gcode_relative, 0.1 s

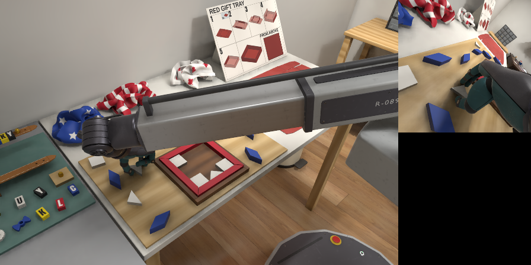R 465 600 825, 1 -2 -100, 43 -90 2, 33, tips 15 23 122, 24 71 123, 7 72 123, -9 32 78, -18 32 70. Base. Camera -166 784 1492, 66 -40 -64, -49 -87 4

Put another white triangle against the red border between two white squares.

G91 G1 X-0.6 Y-0.5 Z-0.6 A0.0 B0.0 C0.0 S29.3
M100 (thumb) -0.1 2.6 0.0
M100 (index) 0.0 -2.7 0.0
M100 (middle) -0.5 -2.6 0.0
